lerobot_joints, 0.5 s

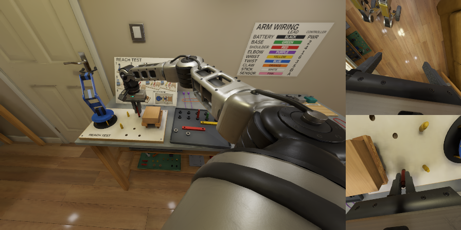R joints 91 36 -104 55 -82 79 -111, 578 -313 62, 0 0 -100, 78 63 0, 11. L joints 20 113 20 124 -46 109 -139, 236 327 343, 0 0 -100, 0 100 0, 110. Torso joints 371. Base. Head -48 40. Camera 97 -64 454, 51 -57 -64, -75 -67 0
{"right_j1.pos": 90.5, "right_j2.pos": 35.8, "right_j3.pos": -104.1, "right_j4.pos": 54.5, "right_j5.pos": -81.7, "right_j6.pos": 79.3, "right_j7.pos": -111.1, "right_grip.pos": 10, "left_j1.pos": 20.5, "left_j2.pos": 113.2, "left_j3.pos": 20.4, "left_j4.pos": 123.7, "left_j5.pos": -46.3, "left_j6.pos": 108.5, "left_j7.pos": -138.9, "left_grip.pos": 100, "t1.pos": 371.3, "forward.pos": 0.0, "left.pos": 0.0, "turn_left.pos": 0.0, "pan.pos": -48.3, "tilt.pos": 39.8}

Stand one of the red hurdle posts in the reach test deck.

{"right_j1.pos": 88.8, "right_j2.pos": 34.5, "right_j3.pos": -104.0, "right_j4.pos": 51.9, "right_j5.pos": -81.8, "right_j6.pos": 78.0, "right_j7.pos": -112.3, "right_grip.pos": 0, "left_j1.pos": 20.4, "left_j2.pos": 113.3, "left_j3.pos": 20.4, "left_j4.pos": 123.6, "left_j5.pos": -46.3, "left_j6.pos": 108.5, "left_j7.pos": -138.9, "left_grip.pos": 100, "t1.pos": 371.3, "forward.pos": 0.0, "left.pos": 0.0, "turn_left.pos": 0.0, "pan.pos": -48.2, "tilt.pos": 39.8}
